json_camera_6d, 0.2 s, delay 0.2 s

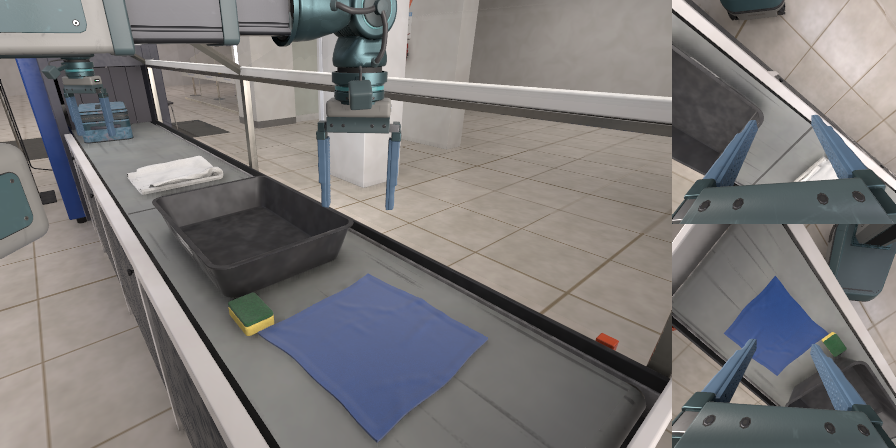R 31 -36 546, 1 91 42, -99 -5 13, 80. L -646 -250 1019, 1 91 42, -99 -5 12, 80. Camera 529, -1 -91 -42
{"right": {"position": [0.031, -0.036, 0.546], "rotation": [-0.134, 0.418, -0.898, -0.991, -0.048, 0.125], "gripper": 0.080}, "left": {"position": [-0.646, -0.250, 1.019], "rotation": [-0.134, 0.419, -0.898, -0.991, -0.050, 0.124], "gripper": 0.080}}

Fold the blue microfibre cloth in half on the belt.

{"right": {"position": [0.032, 0.002, 0.564], "rotation": [-0.134, 0.419, -0.898, -0.991, -0.048, 0.126], "gripper": 0.080}, "left": {"position": [-0.646, -0.211, 1.037], "rotation": [-0.134, 0.420, -0.897, -0.991, -0.049, 0.125], "gripper": 0.080}}
